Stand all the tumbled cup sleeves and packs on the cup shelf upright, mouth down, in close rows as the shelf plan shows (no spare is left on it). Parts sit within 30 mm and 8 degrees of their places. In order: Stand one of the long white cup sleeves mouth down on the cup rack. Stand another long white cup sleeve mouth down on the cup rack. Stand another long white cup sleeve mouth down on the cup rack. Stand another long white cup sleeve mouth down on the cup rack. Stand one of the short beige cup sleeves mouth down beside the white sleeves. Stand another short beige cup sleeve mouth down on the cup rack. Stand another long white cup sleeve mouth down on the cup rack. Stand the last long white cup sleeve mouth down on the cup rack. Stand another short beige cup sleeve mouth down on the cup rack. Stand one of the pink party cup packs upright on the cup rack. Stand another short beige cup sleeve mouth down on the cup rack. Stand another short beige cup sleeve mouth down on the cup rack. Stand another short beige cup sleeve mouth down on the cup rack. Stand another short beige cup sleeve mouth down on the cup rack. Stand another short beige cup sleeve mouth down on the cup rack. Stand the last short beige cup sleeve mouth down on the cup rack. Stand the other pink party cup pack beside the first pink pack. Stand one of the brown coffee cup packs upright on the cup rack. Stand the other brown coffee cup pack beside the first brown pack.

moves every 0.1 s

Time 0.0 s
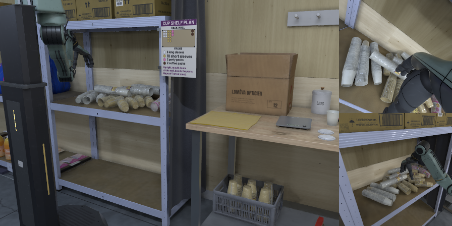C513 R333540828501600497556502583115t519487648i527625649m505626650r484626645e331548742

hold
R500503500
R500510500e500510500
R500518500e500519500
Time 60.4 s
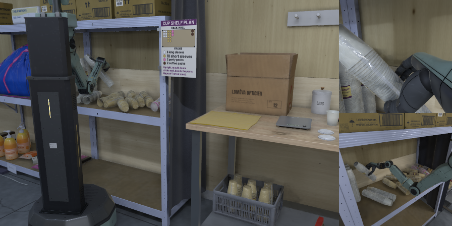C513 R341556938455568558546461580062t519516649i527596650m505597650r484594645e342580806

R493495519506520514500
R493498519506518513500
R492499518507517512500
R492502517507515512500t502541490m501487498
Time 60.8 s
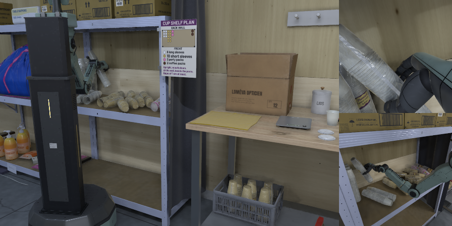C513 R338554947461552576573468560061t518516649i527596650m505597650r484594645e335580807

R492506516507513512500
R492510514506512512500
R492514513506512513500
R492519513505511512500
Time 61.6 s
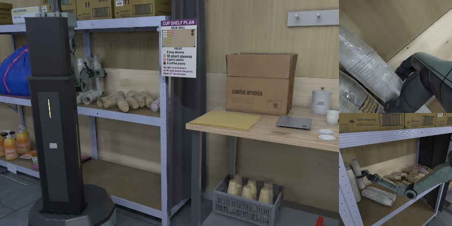C513 R333568959472528592595492531062t518516649i527596650m505597650r484594645e325576812

R496514510500502503500
R498508508
hold
hold
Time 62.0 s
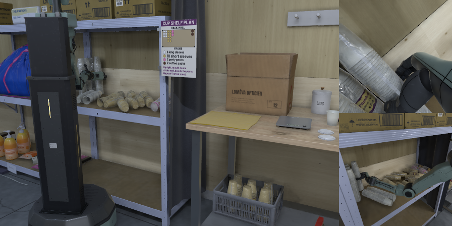C513 R332573962473528592595494529062t519516649i527596650m505597650r484594645e324573815

hold
hold
R500500501500500501500t504541490m500486497
R501502502499500501500
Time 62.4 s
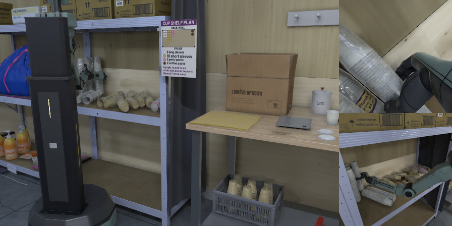C513 R332573962473528592595495529062t519516649i527596650m505597650r484594645e324573815

R501503503499500501500
R501504503499500501500
R501503503499500501500
R501504502
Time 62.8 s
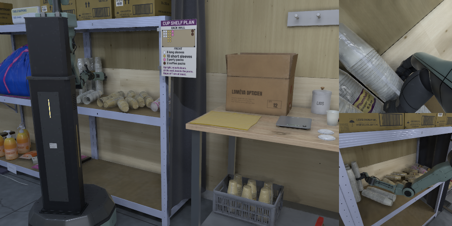C513 R333575964473529592595497530061t519516649i527596650m505597650r484594645e324572817

R500504500
R500503499
R500503499
R500504500
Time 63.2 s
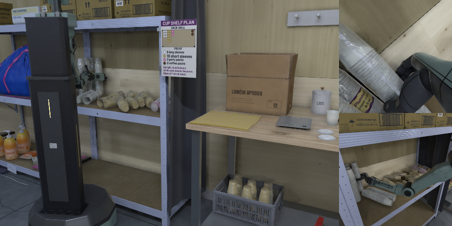C513 R333576964472529592595497530061t520516649i527596650m505597650r484594645e324572817

R500499500
R500499500
hold
hold
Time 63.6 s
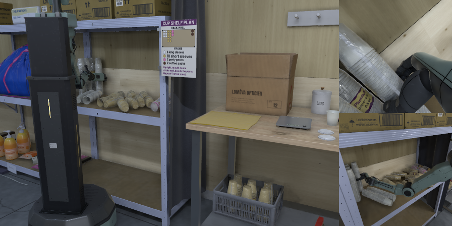C513 R333576964473529592595497530061t520516649i527596650m505597650r484594645e324571817

hold
hold
R500500500500500501500t501530494i499487498m500497499r500503500
Rt494485499i500515500m500513500r500514500
Rt494482499i500517499m500514500r501516500
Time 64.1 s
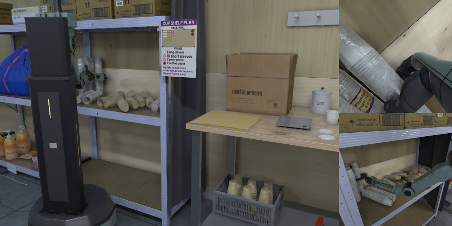C513 R333576964472529592596498530070t518514649i527602650m505603650r484602645e324571817

R500500500i500517499m500515500r501516499
Rt498488499i500506499m500505500r500502500
Rt499500500i500496501m500498500r499495500
Rt500503500i500490501m500494500
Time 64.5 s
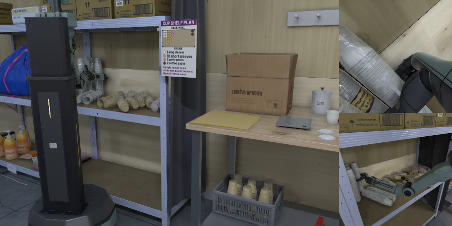C513 R332576964472529592596498529093t514499648i527610650m505610650r484607645e324571817

Rt500505500m500495500r499495500
Rt501505500i500496500r500498500
Rt501504501i500501500
Rt500503501i500503500
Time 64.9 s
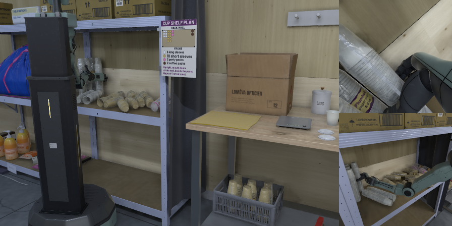C513 R333576964472529592596498529082t514505648i527604650m505607650r484604645e324571817

hold
R500500498t500502500
R502499490
R505498481
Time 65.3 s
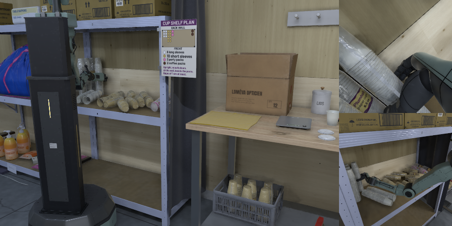C513 R333576961472529592596498529080t514507649i527606650m505607650r484604645e325573815

R509496471
R511494465500500499500
R513495464497497495500
R515496468495493491500
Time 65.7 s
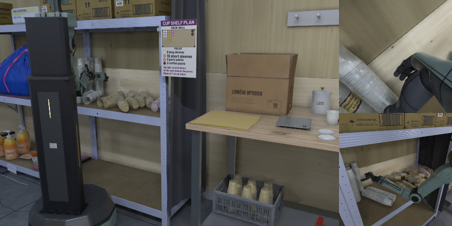C513 R338574946471533590594494533080t515507649i527606650m505607650r484604645e327584803

R515496473494490488500
R514496478493489486500
R514497481493489486500
R514498482494489486500
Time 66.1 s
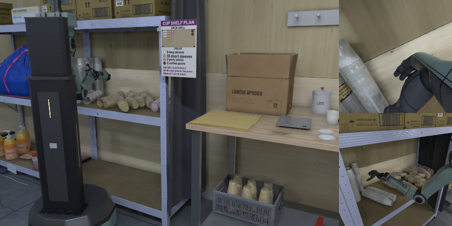C513 R344573936466549580585479549080t515507649i527606650m505607650r484604645e333589794

R514498482494488486500
R514499482494487485500
R514498483494486485500
R515499483494485484500
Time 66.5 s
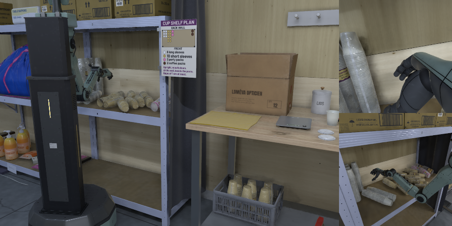C513 R349573928464564568567467567080t515507649i527606650m505607650r484604645e338591791

R516500482495484484500
R516500481495483484500
R517500480496481483500
R517500480496480482500
